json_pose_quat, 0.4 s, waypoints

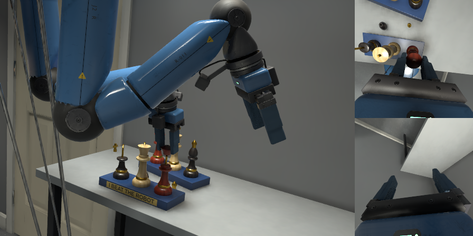R 375 -358 328, 41 -20 -89, 49 87 3, 94. L 413 28 173, 22 8 -97, 35 -94 0, 40. Base. Camera -178 -814 467, 58 79 -19, 81 -57 10
{"right": {"position": [0.375, -0.358, 0.328], "rotation": [0.232, 0.250, 0.939, -0.045], "gripper": 0.094}, "left": {"position": [0.413, 0.028, 0.173], "rotation": [0.022, -0.977, -0.175, -0.118], "gripper": 0.040}, "base": [0.000, 0.000, 0.000]}

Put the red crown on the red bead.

{"right": {"position": [0.376, -0.358, 0.328], "rotation": [0.233, 0.247, 0.940, -0.045]}, "left": {"position": [0.413, 0.028, 0.160], "rotation": [0.021, -0.977, -0.178, -0.117], "gripper": 0.030}}
